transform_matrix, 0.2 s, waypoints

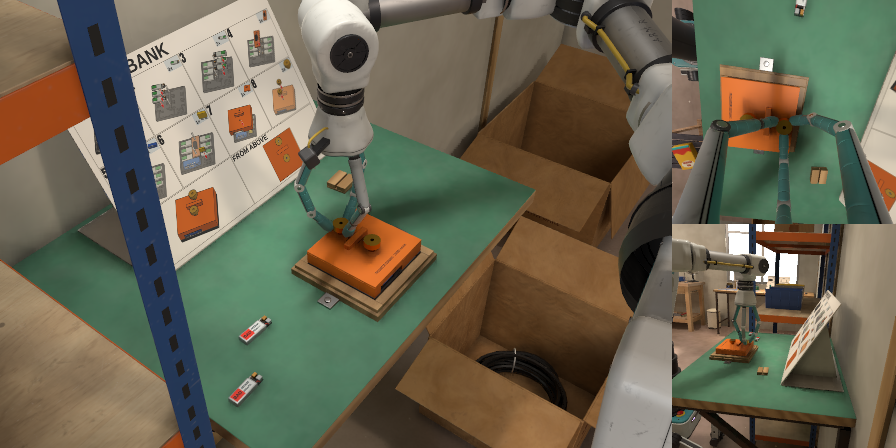R 495 -216 912, 0 0 -100, 89 -46 0, 20, tips 0 -16 199, 15 7 199, -15 8 199. Camera 94 429 1582, 40 -63 -66, -85 -53 -1
matrix: 0.459 0.889 -0.003 0.495 0.889 -0.459 0.002 -0.216 0.000 -0.003 -1.000 0.912; gripper: 0.020; thumb: 0.000 -0.016 0.199; index: 0.015 0.007 0.199; middle: -0.015 0.008 0.199

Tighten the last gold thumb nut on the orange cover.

matrix: 0.841 0.540 -0.002 0.494 0.540 -0.841 0.004 -0.216 0.000 -0.004 -1.000 0.912; gripper: 0.004; thumb: 0.000 -0.011 0.197; index: 0.005 0.005 0.196; middle: -0.008 0.003 0.196
